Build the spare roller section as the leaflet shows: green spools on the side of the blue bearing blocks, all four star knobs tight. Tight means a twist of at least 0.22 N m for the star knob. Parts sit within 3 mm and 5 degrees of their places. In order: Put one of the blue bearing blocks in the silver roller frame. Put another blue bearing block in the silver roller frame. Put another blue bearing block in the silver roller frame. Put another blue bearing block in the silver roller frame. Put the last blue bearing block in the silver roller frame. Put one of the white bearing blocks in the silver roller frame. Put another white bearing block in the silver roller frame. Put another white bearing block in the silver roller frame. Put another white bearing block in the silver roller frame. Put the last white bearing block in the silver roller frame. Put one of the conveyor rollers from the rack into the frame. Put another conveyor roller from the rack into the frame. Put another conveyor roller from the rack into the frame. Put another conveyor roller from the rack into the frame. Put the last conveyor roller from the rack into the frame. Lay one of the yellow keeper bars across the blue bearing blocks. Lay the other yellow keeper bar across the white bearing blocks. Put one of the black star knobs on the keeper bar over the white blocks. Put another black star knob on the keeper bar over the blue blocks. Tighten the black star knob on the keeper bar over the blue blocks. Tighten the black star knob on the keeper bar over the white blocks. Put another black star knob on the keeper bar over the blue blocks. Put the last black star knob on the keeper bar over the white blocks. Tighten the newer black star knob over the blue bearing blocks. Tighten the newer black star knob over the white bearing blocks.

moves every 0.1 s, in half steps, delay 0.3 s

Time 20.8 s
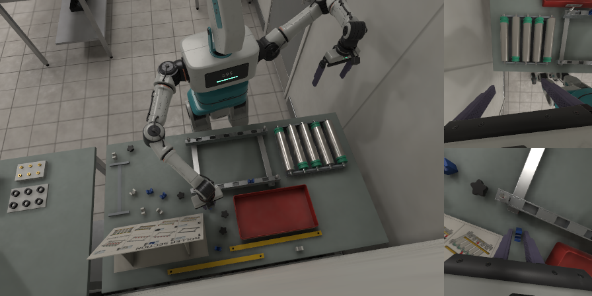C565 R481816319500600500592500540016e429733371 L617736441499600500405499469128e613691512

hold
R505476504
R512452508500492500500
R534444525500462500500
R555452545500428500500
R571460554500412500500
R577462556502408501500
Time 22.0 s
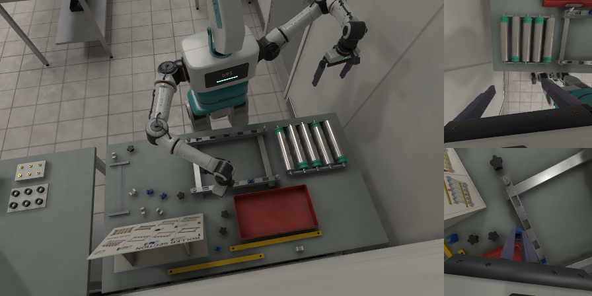C565 R500800334501600500534500594015e435726371 L617736441499600500405499469128e613691512

R519530512501486498500
R509524505501498498500
hold
hold
hold
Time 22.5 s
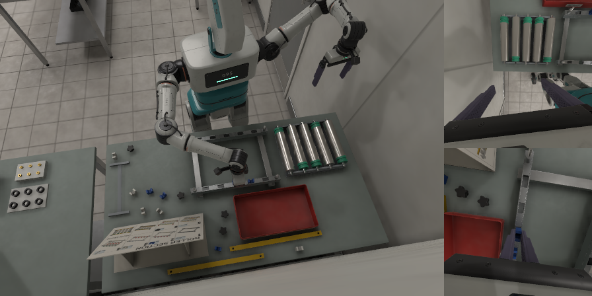C565 R513800343501600500485500599015e443727371 L617736441499600500405499469128e613691512

R501502498
R499506497
R499512497
R501512498
R501512498
R501512498
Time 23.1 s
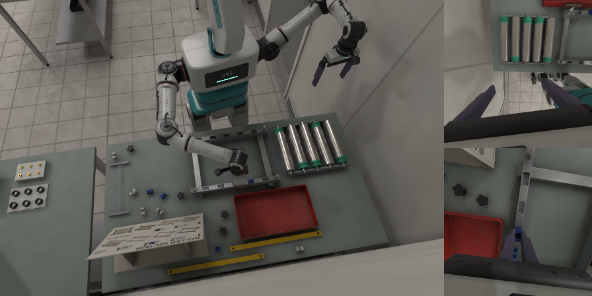C565 R513801343501600500485500599015e443727371 L617736441499600500405499469128e614691512

R501512498
R501512498
R501508498
R501504498
hold
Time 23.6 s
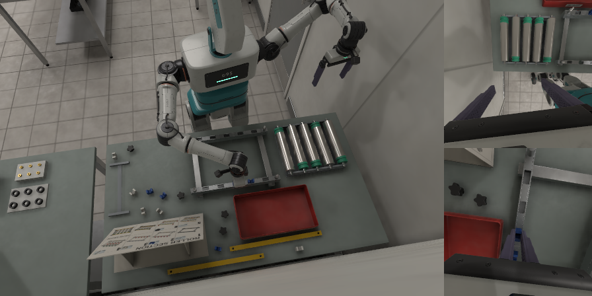C565 R513804343501600501485499599015e444729371 L617736441499600500405499469128e614691512

hold
R501502498500500500515
hold
hold
hold
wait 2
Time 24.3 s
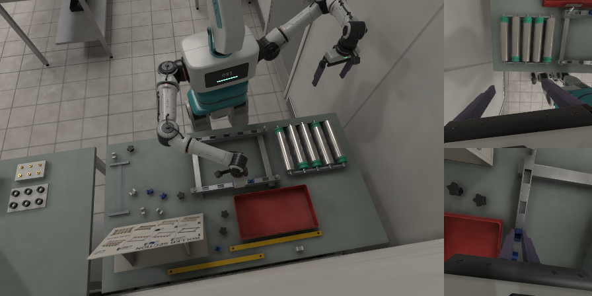C565 R513805342501600501485499599030e444729371 L617736441499600500405499469128e614691512

R498484499
R494458498
R473438498500494500500e472464502
R440432496500486500500e444456503
R409448490500480500505e413470508
R387476485500476500500
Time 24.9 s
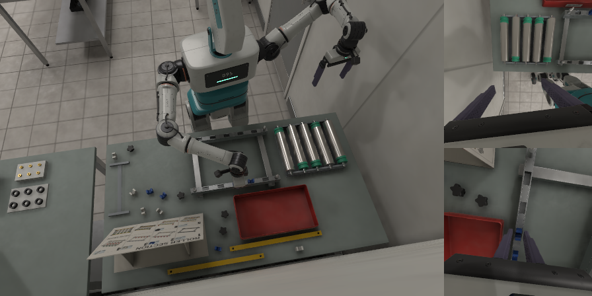C565 R512799342501600500484500599030e441725371 L617736441499600500405499469128e613691512

R379494485502472501503
R378498486501472503500
R380500487501474503500
R380502489502474501500
R378504488500474500500
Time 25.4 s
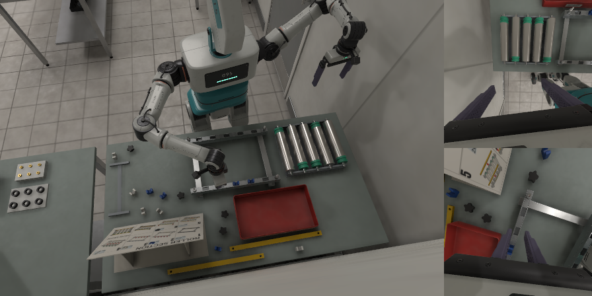C565 R488790339501600500466500594035e420722373 L617736441499600500405499469128e613691512

R374504487499472502500
R374502487501472503503
R376502488501474503500e439500548
R386520489500474500500
R403550488500476500500
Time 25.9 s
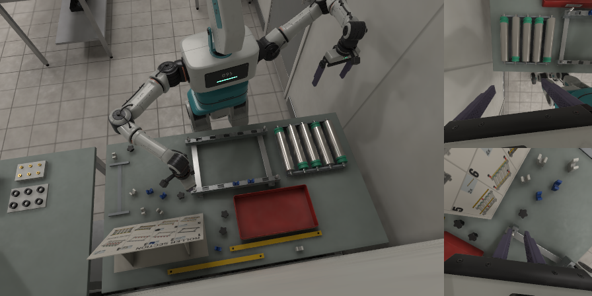C565 R451791335501600500441500581033e392725386 L617736441499600500405499469128e614691512

R429570492499484502500
R462566494499492502500
R486546498
R496520499
hold
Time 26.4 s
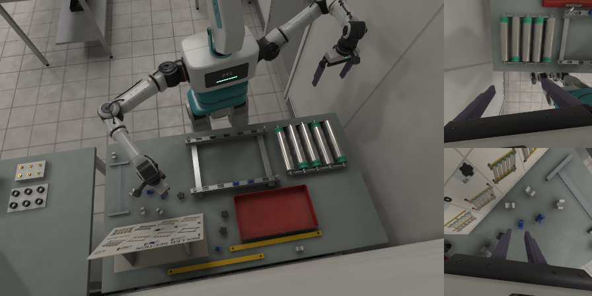C565 R425802332501600501426500567036e383729394 L617736441499600500405499469128e613691512

hold
hold
hold
R500520500
R498540499500502500500
R497546501
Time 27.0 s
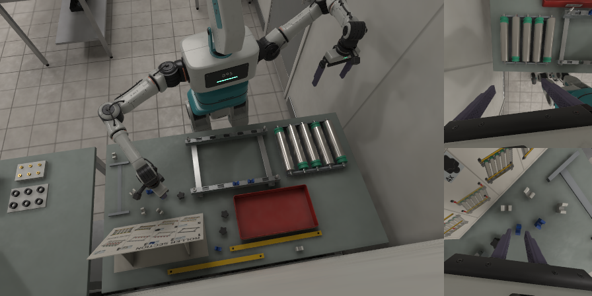C565 R424806332500600500426500567036e383730394 L617736441499600500405499469128e613691512

R500540500
R500524500
hold
hold
R500500500500500500464
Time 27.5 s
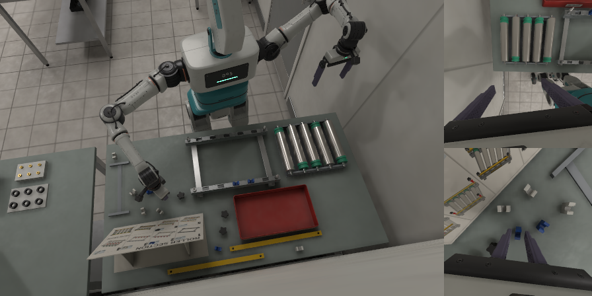C565 R424815332500600501426500568036e383732393 L617736441499600500405499469128e613691512

hold
hold
hold
hold
hold
hold
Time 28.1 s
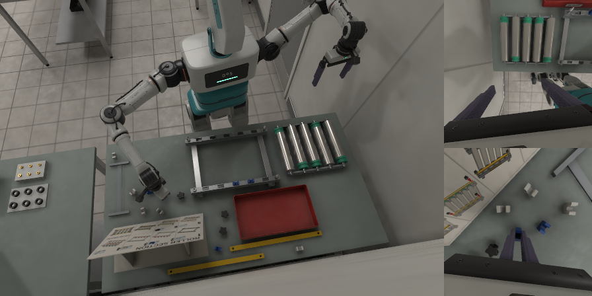C565 R424816332500600501426500568015e384733393 L617736441499600500405499469128e613691512

hold
R502472501
R510442501500502500500
R532418504500510500500
R556410503502518501500
R584428493502524501500e541470465
R604458485500528500500e563472449
R615482480500532500500
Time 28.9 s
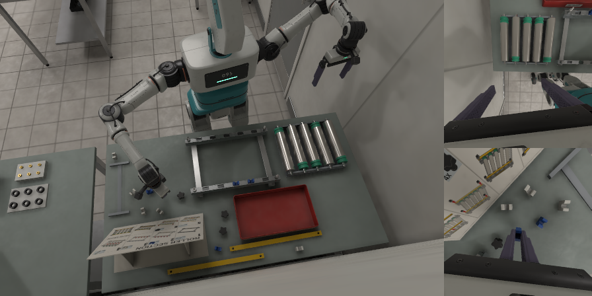C565 R429802333501600500430500571015e385729392 L617736441499600500405499469128e613691512

R623498483500532500500
R625502498500532500500
R624502514498534499500
R622500531499534497500
R619500540499532497500
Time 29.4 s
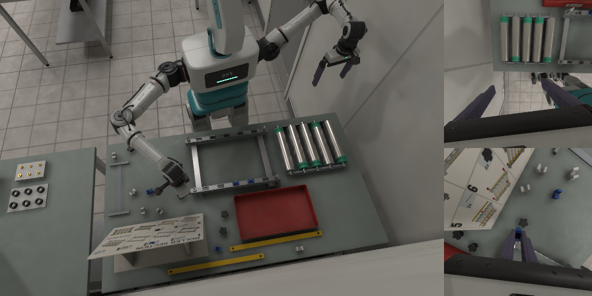C565 R459795329500600501453499588015e406724378 L617736441499600500405499469128e613691512

R605504540498528499500
R586512534500524500500
R555526520501516498500e538506491
R525534508e516506497
R506524502e503508499
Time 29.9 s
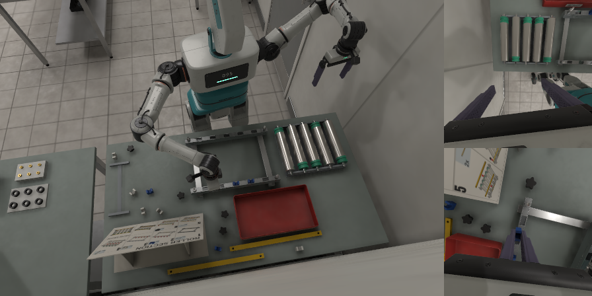C565 R490795338500600500480500598015e425724372 L617736441499600500405499469128e613691512

hold
R500500500
hold
hold
R498504499
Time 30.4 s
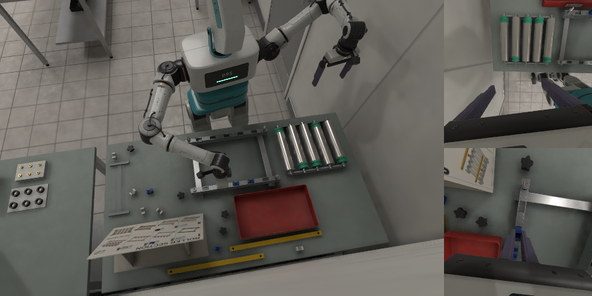C565 R495801340501600500485500599015e427726371 L617736441499600500405499469128e614691512

R497508501
R498510499
R500510500
R502510501
R500510500
R498510499
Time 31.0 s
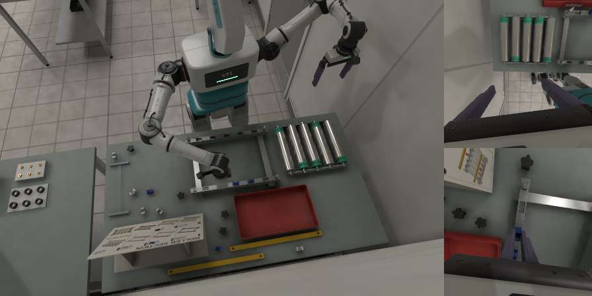C565 R495803340501600500485500599015e427727371 L617736441499600500405499469128e614691512

R498510499
hold
hold
R500502500500500500515
hold
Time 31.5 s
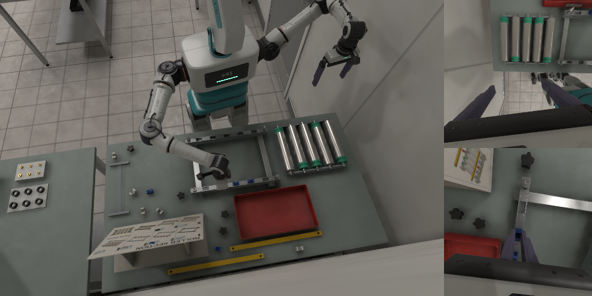C565 R495805340501600500485500599015e427728371 L617736441499600500405499469128e614691512

hold
hold
R498492499
R492470499
R475456505500498500500
R438466516500494500500
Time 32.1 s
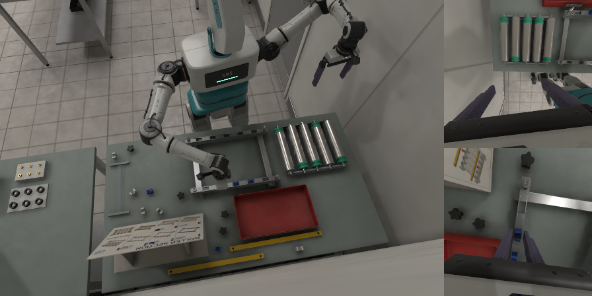C565 R495805340501600500485500599030e427728371 L617736441499600500405499469128e614691512

R405482528500492500503
R389492532500490500500
R385496531502490501504
R386500522502490501500
R383500513502490501500
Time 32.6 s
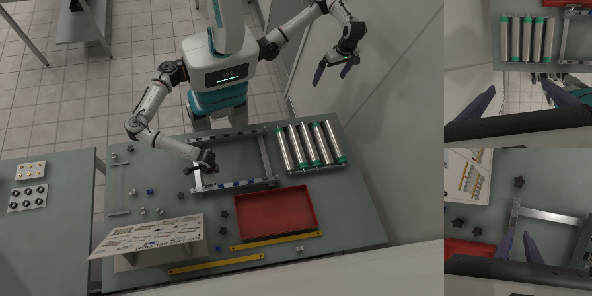C565 R476797345501600499479501598033e408725377 L617736441499600500405499469128e614691512

R379500504502490501500e422502561
R380500495501490503500
R383500486501490503504
R386500476502490501500
R390500471502492501500
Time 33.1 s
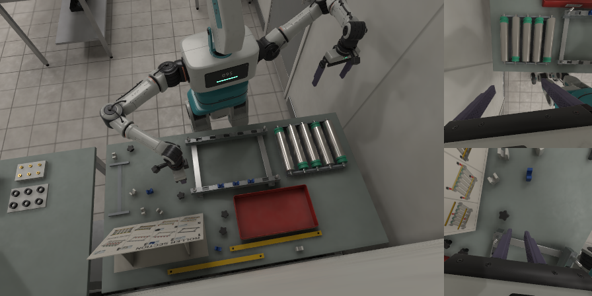C565 R444797347501600500470501595034e384726393 L617736441499600500405499469128e613691512

R392500470499492502500
R398510470499490502500
R412526474499492502500
R449544484499496502503
R481546494
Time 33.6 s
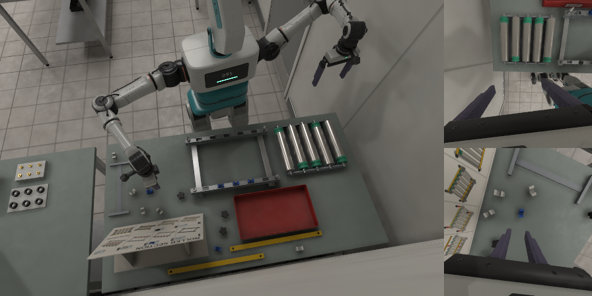C565 R414798340501600501461500592038e375729404 L617736441499600500405499469128e613691512

R496528499
R501508498497500501495
hold
R500498500500500500500
hold
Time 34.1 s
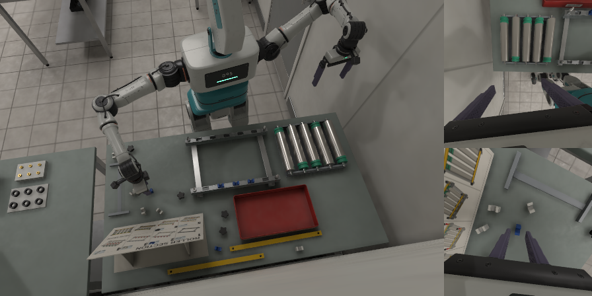C565 R407806338501600500460500591041e374731405 L617736441499600500405499469128e613691512

hold
R502522501500504500500
R502544501500510500500
R499550502
R499542502e502502494
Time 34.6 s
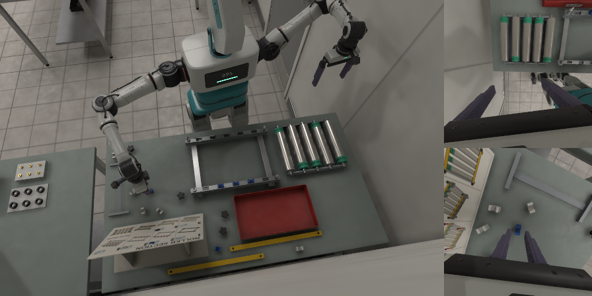C565 R407807338501600500461500592036e374731404 L617736441499600500405499469128e613691512

R501526503e501498496
hold
R500500500
R498500499500500500464
hold
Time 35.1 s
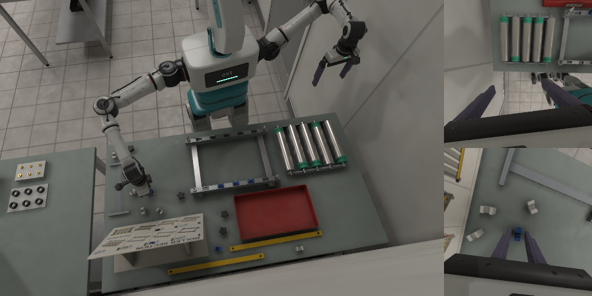C565 R407816338501600500464500593036e375732403 L617736441499600500405499469128e614691513

hold
hold
hold
hold
hold
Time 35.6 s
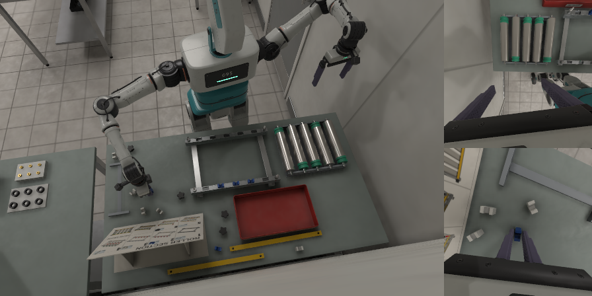C565 R407816338501600500464500593016e375732403 L617736441499600500405499469128e614691513

hold
R503472499
R511442499
R533418502500504500500
R557408506500506500500
R584426518500508500500
R604456535503510499500
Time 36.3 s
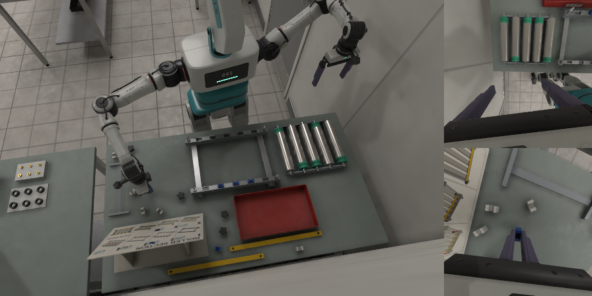C565 R410805338501600500465500594015e375730404 L617736441499600500405499469128e614691513

R614482543503510499500e524486470
R618496538501510498500e536482459
R623502516501510498500
R624502493501510496500
R622502472501510496500
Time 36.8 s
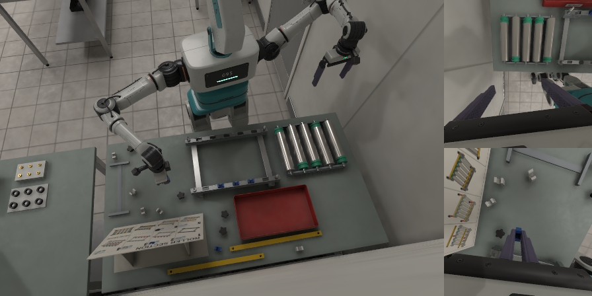C565 R438794346501600500473500596015e381726396 L617736441499600500405499469128e613691512

R617502462499510497500
R604506464499510497500
R585512470499508497500
R553526479
R520536490e519506492
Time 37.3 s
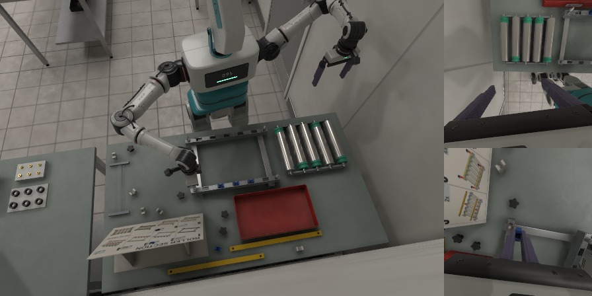C565 R470795341502600501483499598015e404724379 L617736441499600500405499469128e613691512

R503526497e503504499
hold
hold
hold
hold
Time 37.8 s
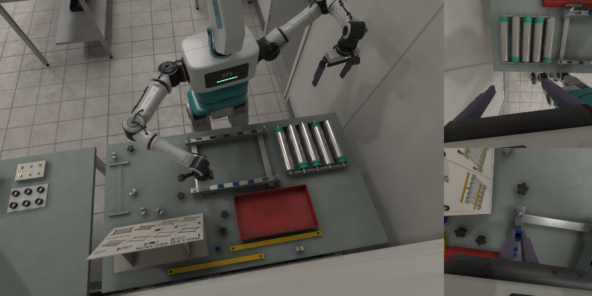C565 R477801338503600500484500599015e411726376 L617736441499600500405499469128e613691512

R499504497500502500500
R499508497
R498510499
R498512499
R498512499
R500514500
R501512498
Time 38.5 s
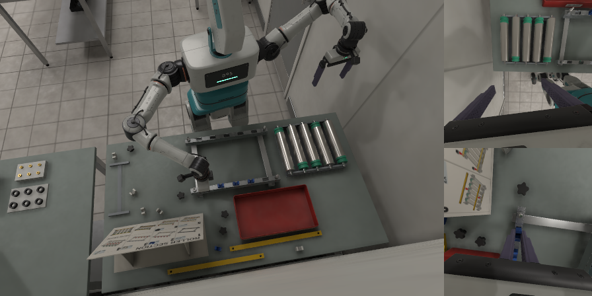C565 R477802338503600500485500599015e411727376 L617736441499600500405499469128e613691512

R501510498
hold
hold
hold
R500500500
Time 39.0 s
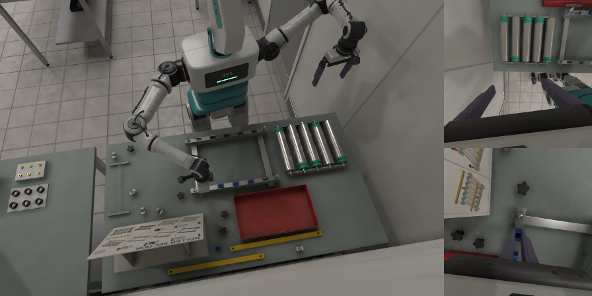C565 R477805337503600500485500599015e411728375 L617736441499600500405499469128e613691512

hold
hold
hold
R501500498500500500515
hold
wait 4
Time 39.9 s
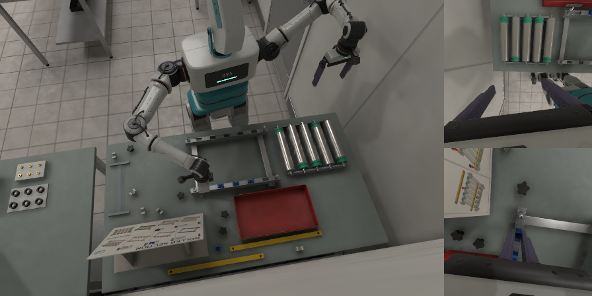C565 R477805337503600500485500599030e411728375 L617736441499600500405499469128e613691512

R503492499
R508470494501504498500
R527458481499518489505
R565472455498548474500
R594488429496572461511
R603496413491582455500
R594496404482586457505
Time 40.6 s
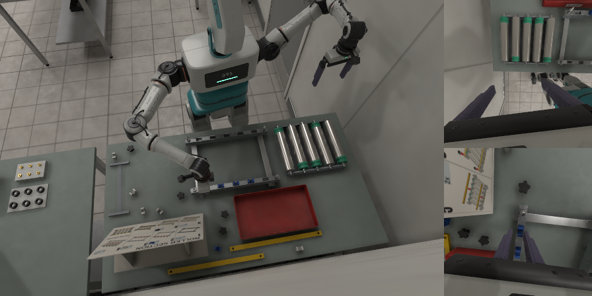C565 R480800335506600500491501600030e412726375 L617736441499600500405499469128e613691512

R571496397475586460500
R543494392470584463500
R511494386464582468500
R485490384460580475503
R459490380455582482500
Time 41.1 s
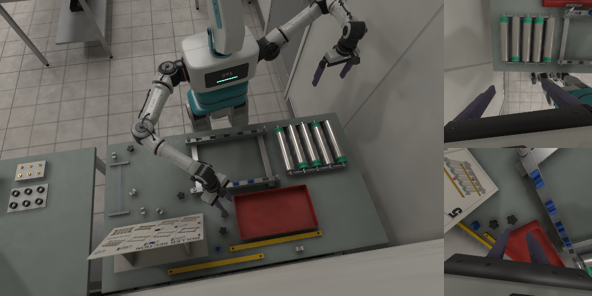C565 R504797309534588467568501573046e420731373 L617736441499600500405499469128e613691512

R445494384454582487500e568526490
R444504398458572495500e588538492
R450512415462562501500e607548500
R466532447474542502500e590546508
R487548481487518502500e558530508
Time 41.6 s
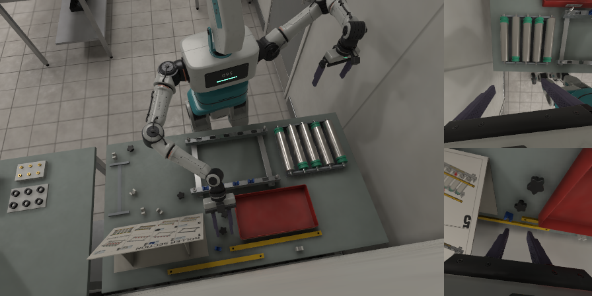C565 R496796277505562422600500506049e435738371 L617736441499600500405499469128e613691512

R495540496e528516505
hold
hold
hold
R501522503500502500500
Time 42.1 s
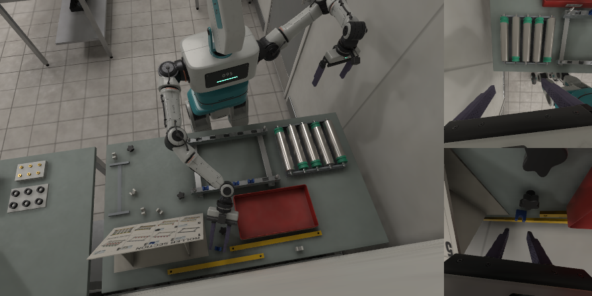C565 R491804268484550415598500481049e449744372 L617736441499600500405499469128e613691512

R503542505
R505548506e523516507
R502538501
R500520500
hold
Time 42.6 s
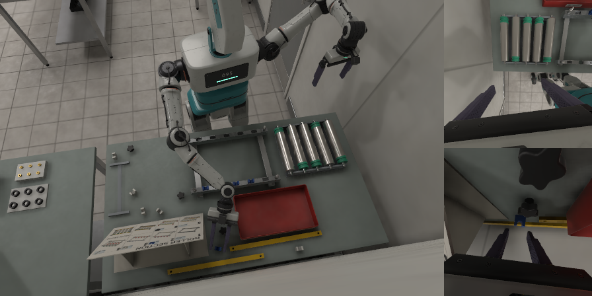C565 R491810268483550415598500480049e452748373 L617736441499600500405499469128e614691512

R500500500
R500500500500500500460
R500500500500500500460
R500500500500500500460
hold
R500500500500500500460
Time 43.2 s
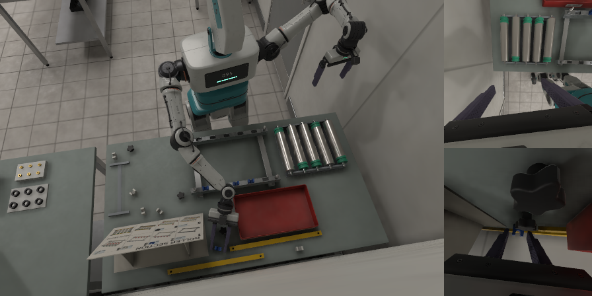C565 R491814269483549415598500481049e454749374 L617736441499600500405499469128e613691512

R500500500500500500471
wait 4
R501474503
R506444508500498500500
R520418523500496500500
R535412543500494500500
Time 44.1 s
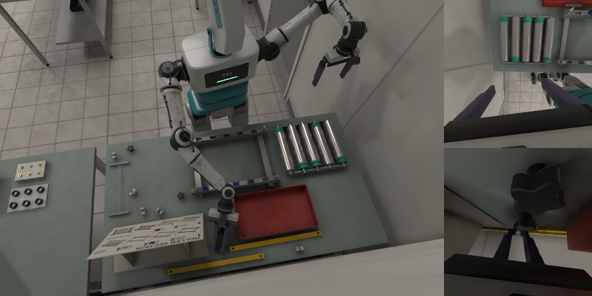C565 R491814269483549415598500481029e453748374 L617736441499600500405499469128e613691512

R550426566500492500500
R560452582502490501500
R567478593502490501500e504472499
R572496598500490500500e516482501
R575504600500488500500
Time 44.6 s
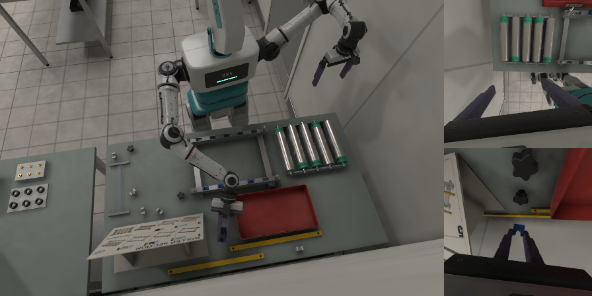C565 R500793280489549414599500487029e444734371 L617736441499600500405499469128e613691512

R578504598500488500500
R580502597500488500500
R578502596500488500500
R577500594502488501500
R575502595502488501500e558498514
